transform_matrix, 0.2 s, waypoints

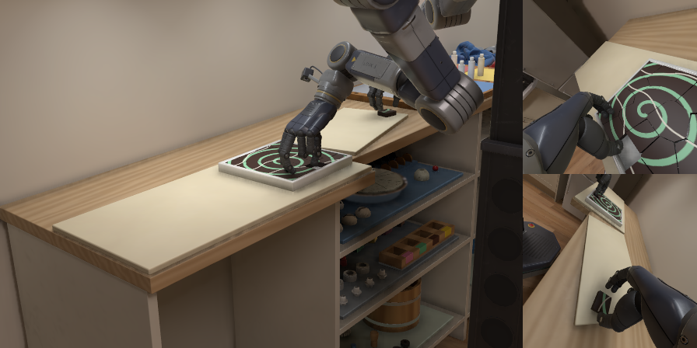R 485 -504 44, 1 1 -100, 24 97 2, 48, tips 15 16 125, 23 78 126, 6 78 125, -10 40 66, -21 39 59. L 349 44 47, 0 2 -100, -19 -98 -2, 51, tips 15 -13 124, 24 -80 125, 7 -80 125, -10 -40 63, -21 -39 59. Base. Camera -543 1140 532, 64 -69 -34, -74 -67 -4
right matrix: -0.972 0.236 0.010 0.485 0.236 0.972 0.013 -0.504 -0.007 0.015 -1.000 0.044; gripper: 0.048; thumb: 0.015 0.016 0.125; index: 0.023 0.078 0.126; middle: 0.006 0.078 0.125; ring: -0.010 0.040 0.066; little: -0.021 0.039 0.059
left matrix: 0.981 -0.195 0.005 0.349 -0.195 -0.981 0.019 0.044 0.001 -0.019 -1.000 0.047; gripper: 0.051; thumb: 0.015 -0.013 0.124; index: 0.024 -0.080 0.125; middle: 0.007 -0.080 0.125; ring: -0.010 -0.040 0.063; little: -0.021 -0.039 0.059
base: 0.000 0.000 0.000

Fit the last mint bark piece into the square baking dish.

right thumb: 0.015 0.015 0.125; ring: -0.010 0.040 0.067
left index: 0.024 -0.079 0.125; middle: 0.007 -0.079 0.125; ring: -0.010 -0.040 0.066; little: -0.022 -0.040 0.059
